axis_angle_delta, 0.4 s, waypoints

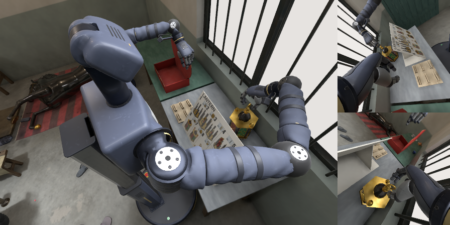R 591 -92 1057, 0 0 -100, -11 99 0, 33, tips 15 23 124, 24 72 125, 6 71 125, -9 40 66, -21 39 60. L 471 296 1128, 0 -7 -100, -1 100 -7, 7, tips 16 -31 125, 15 -62 126, 6 -44 75, -10 -40 66, -22 -39 60. Base. Camera 52 -373 1733, 21 57 -79, 85 -51 -14

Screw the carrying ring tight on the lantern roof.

right position: 0.1 0.0 0.0; rotation: -0.67 -0.53 -0.51 0.1; gripper: 2.1; thumb: 0.0 0.6 0.0; index: 0.0 -0.7 0.0; middle: 0.0 -0.8 0.0; ring: 0.0 0.0 -0.1; little: 0.0 0.0 0.0
left position: -0.1 0.0 0.0; gripper: 0.6; thumb: 0.0 0.1 0.0; index: 0.0 0.0 0.0; middle: 0.1 0.0 -0.1; ring: 0.0 -0.1 -0.1; little: 0.1 0.0 -0.1
base: 0.0 0.0 0.0
